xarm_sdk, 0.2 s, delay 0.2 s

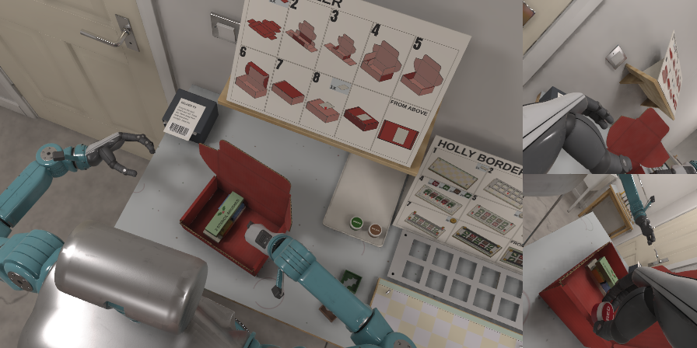R 355 -93 960, 32 -5 -95, 15 99 0, 27, tips 15 24 124, 21 66 125, 4 65 124. L 382 264 1041, -6 -100 -1, -100 6 0, 60, tips 15 -10 124, 21 -84 125, 4 -84 125. Base. Camera 9 -245 2281, 35 17 -92, 44 -90 0
right.set_servo_cartesian([355.0, -92.9, 959.8, 180.0, 18.7, 171.4])
right.set_gripper_position(236)
right.move_thumb(14.5, 23.6, 124.4)
right.move_index(21.5, 65.6, 125.3)
right.move_middle(3.8, 65.0, 124.5)
left.set_servo_cartesian([382.1, 263.6, 1040.7, -157.0, -89.6, -116.6])
left.set_gripper_position(529)
left.move_thumb(15.0, -9.6, 124.3)
left.move_index(20.9, -84.2, 125.3)
left.move_middle(3.8, -84.5, 125.4)
base.move(0.0, 0.0, 0.0)

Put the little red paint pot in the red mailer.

right.set_servo_cartesian([392.6, -36.9, 926.5, 179.9, 18.7, 171.5])
right.set_gripper_position(104)
right.move_thumb(16.5, 40.6, 120.3)
right.move_index(20.6, 54.5, 122.2)
right.move_middle(4.0, 61.5, 123.1)
left.set_servo_cartesian([382.2, 263.7, 1040.7, -155.5, -89.7, -118.2])
left.set_gripper_position(536)
left.move_thumb(15.0, -9.3, 124.2)
left.move_index(20.8, -84.9, 125.4)
left.move_middle(3.8, -84.9, 125.3)
base.move(0.2, 0.0, 0.0)
